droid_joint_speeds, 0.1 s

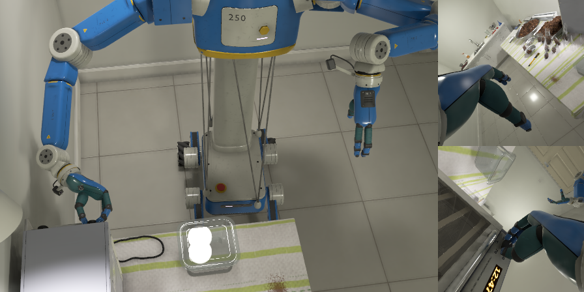R joints 11 66 -27 71 -1 48 -28, 626 -443 298, 100 7 -1, -7 100 -3, 18, tips 14 26 124, 21 58 125, 4 60 125. L joints 55 77 -32 127 69 -87 59, 516 228 488, 0 0 -100, -100 0 0, 96, tips 15 12 123, 21 -106 124, 4 -106 125. Torso joints 757. Base. Camera 1388 -198 1726, -57 6 -82, 7 100 2

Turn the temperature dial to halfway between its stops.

[0.04, -0.22, 0.06, -0.28, 0.27, 0.35, 0.30, 0.97, 0.000, 0.000, 0.000, 0.000, 0.000, 0.000, 0.000, 0.000, 0.000, 0.00, 0.00, 0.00, 0.00, 0.00, 0.00, 0.00, 0.00, 0.000, 0.000, 0.000, 0.000, 0.000, 0.000, 0.000, 0.000, 0.000, 0.000, 0.000, 0.000, 0.00]
